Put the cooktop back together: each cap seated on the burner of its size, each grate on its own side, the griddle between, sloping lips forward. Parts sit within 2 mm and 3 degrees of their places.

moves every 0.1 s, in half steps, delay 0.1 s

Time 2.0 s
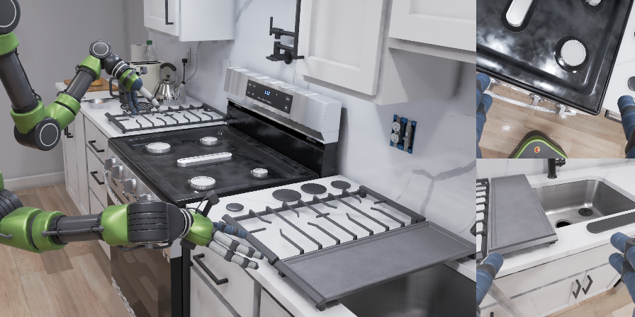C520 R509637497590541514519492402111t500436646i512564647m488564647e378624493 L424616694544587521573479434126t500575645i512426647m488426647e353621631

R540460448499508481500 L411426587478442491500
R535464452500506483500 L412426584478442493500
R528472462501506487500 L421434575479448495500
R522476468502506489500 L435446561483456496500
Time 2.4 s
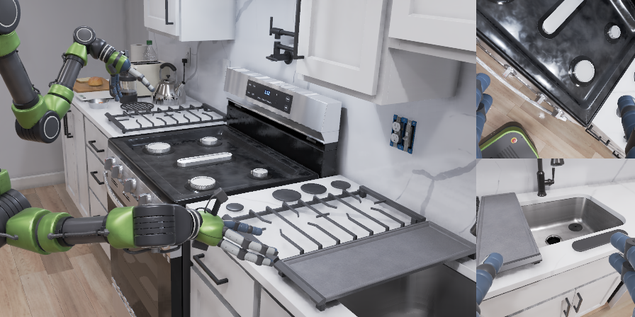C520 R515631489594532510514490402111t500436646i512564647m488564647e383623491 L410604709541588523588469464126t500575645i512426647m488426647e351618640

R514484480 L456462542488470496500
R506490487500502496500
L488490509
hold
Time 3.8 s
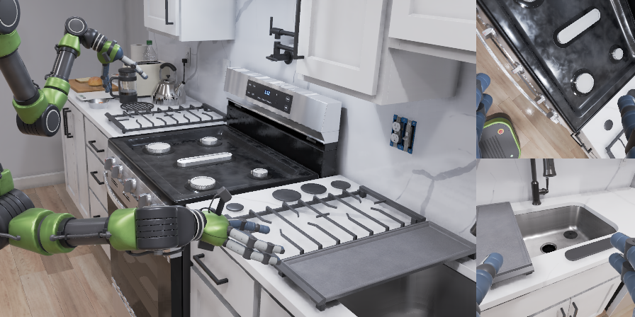C520 R518628485596528508512490401111t500436646i512564647m488564647e385622489 L403598716539589524592465481126t500575645i512426647m488426647e349615647

hold
B501502501
B504508503
L497500499 B508515506
B513523509
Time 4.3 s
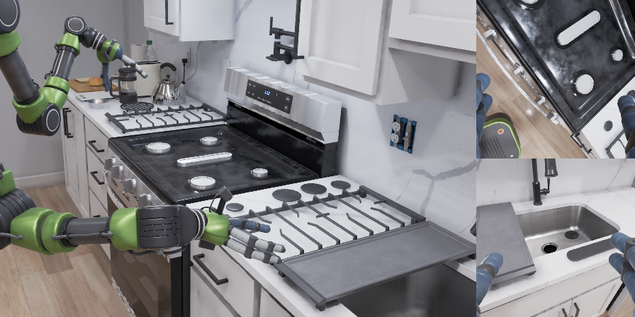C520 R518628487596527509512490401111t500436646i512564647m488564647e385622491 L403597717539589524592465481126t500575645i512426647m488426647e349615648

B516531512
B520538515
B523544517
B526550519
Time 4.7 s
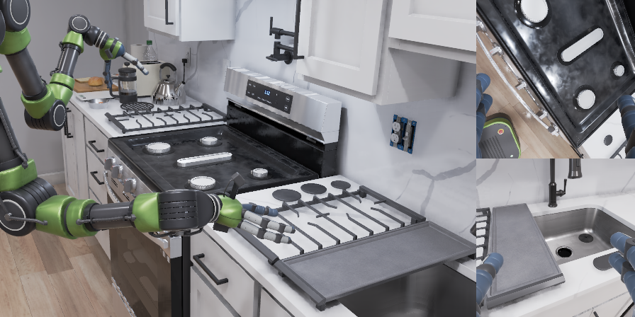C520 R525628510595528513516490402111t500436646i512564647m488564647e391622506 L401598735538589525593465485126t500575645i512426647m488426647e350615662

B528555521
B530558523
B531561524
B532563525
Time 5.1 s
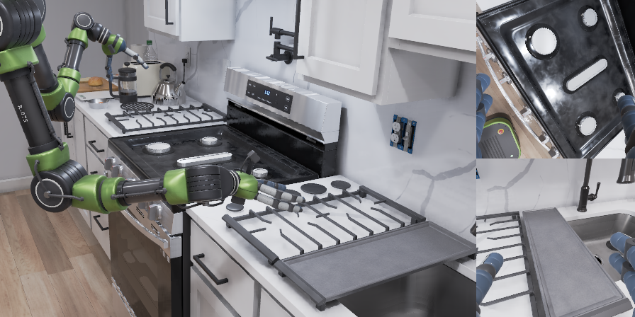C520 R534628548594528519522490403111t500436646i512564647m488564647e400622535 L395598765536589528593465491126t500575645i512426647m488426647e349615688

B533564526
B533564526
B532563525
B531561523
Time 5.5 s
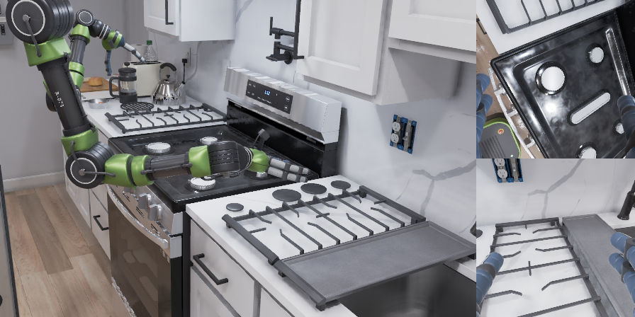C520 R541628594593528526529490405111t500436646i512564647m488564647e409622569 L387598799534589530594465498126t500575645i512426647m488426647e346615718

B530558522
B528554521
B525549520
B523544518
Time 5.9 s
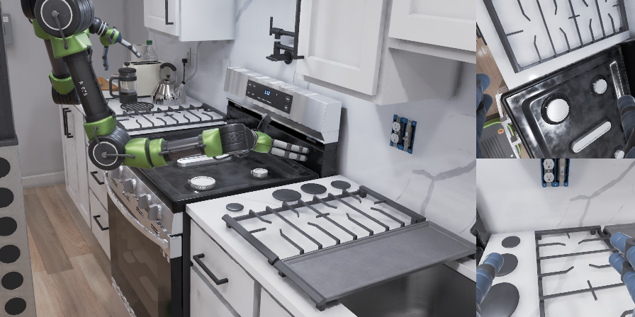C520 R544628634591528532535490407111t500436646i512564647m488564647e414622601 L377599829532589532594465504126t500575645i512426647m488426647e342615746

B520538515
B516531512
B512523509
B508515506
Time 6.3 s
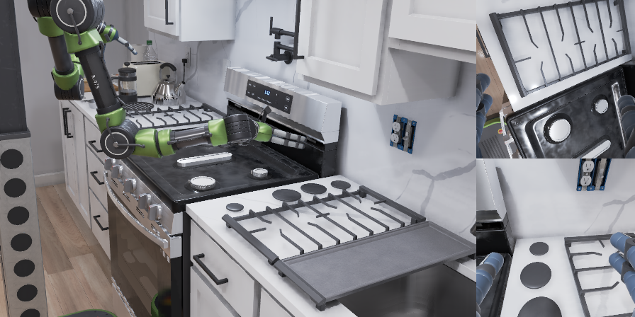C520 R545628659589528535539490409111t500436646i512564647m488564647e416622623 L370599847530589533593465508126t500575645i512426647m488426647e338616764

B504507503
hold
hold
hold
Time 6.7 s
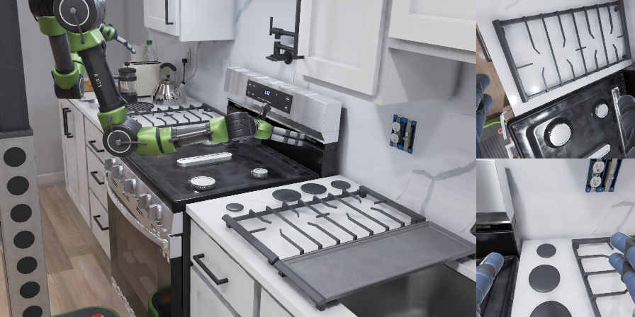C520 R545628663589528536540490409111t500436646i512564647m488564647e417622629 L368598850530589534593465509126t500575645i512426647m488426647e337616768

hold
hold
R498500501 L498502501
R497508499e502508499 L497508499e500508500
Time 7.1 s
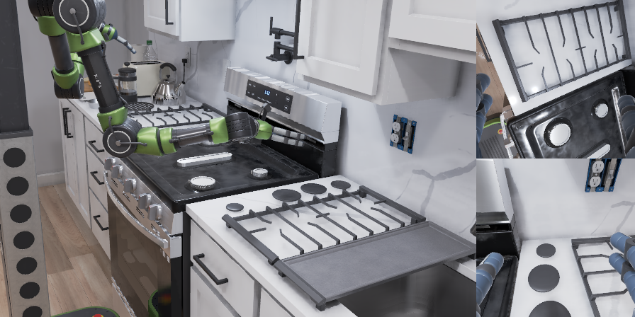C520 R545628663589528536540490409111t500436646i512564647m488564647e417622628 L368598850530589534593465509126t500575645i512426647m488426647e337615768

R499520496e502520499 L498518494e500522500
R498536494e502538499 L498534494e501538502
R499550496e502550499 L499550496e502550499
R499564498e500556500 L499564498e502558495
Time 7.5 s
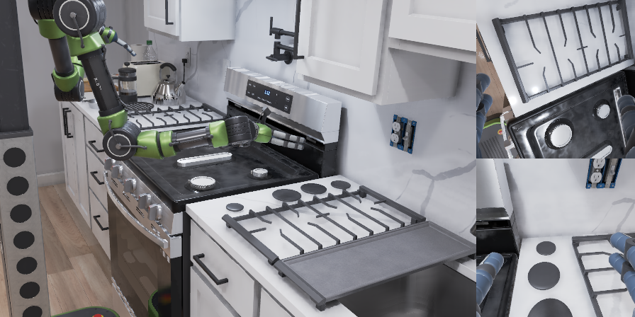C520 R545632663589528536540490409111t500436646i512564647m488564647e417625629 L368602850530589534593465509126t500575645i512426647m488426647e337618768

R499566498e500556500 L500566500e502560493
R499564498e500556500 L499562498e500558496
R499558498e500556500 L499558498e501556497
R499556498e502556499 L497556497e500556500
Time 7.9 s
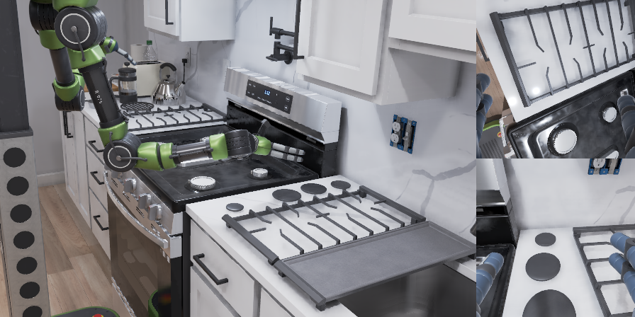C520 R545642663589528536540490409111t500436646i512564647m488564647e417634629 L368612850530589534593465509126t500575645i512426647m488426647e337627767

R499556498e502556499 L497554497e500556500
R499556498e502556499 L497554497e500556500
R497554499e500556500 L499554498e501556502
R497552499e500556500 L499552498e501556502
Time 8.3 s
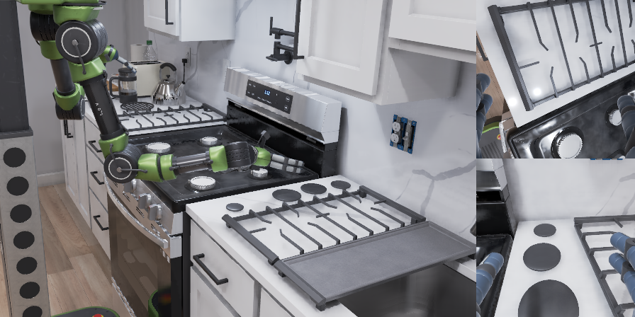C520 R545652663589528536540490409111t500436646i512564647m488564647e417643629 L368622850530589534593465509126t500575645i512426647m488426647e337636767

R497552499e500556500 L499552498e501556502
R499554498e502556499 L499554498e501556502
R499554496e502556499 L499554498e501556502
R499552496e502556499 L499552498e501556502
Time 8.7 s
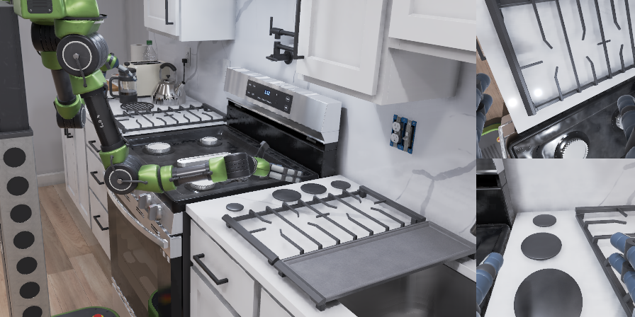C520 R545660663589528536540490409111t500436646i512564647m488564647e417652629 L368630850530589534593465509126t500575645i512426647m488426647e337645767

R499542498e502556499 L499542496e501552508
R499530498e503542501 L499528496e501538508
hold
L497504499
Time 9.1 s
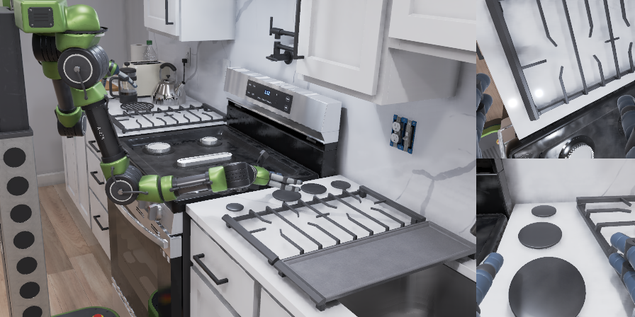C520 R545667663589528536540490409111t500436646i512564647m488564647e417660629 L368637850530589534593465509126t500575645i512426647m488426647e337654768

hold
hold
R498522505
R499544513500498500500
R499558515
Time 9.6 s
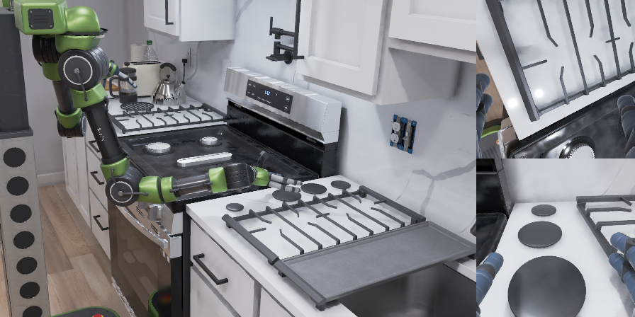C520 R545668663589528536540490409111t500436646i512564647m488564647e417661629 L368637850530589534593465509126t500575645i512426647m488426647e337655768

R498556511
R498548505
R498542501
R497528499
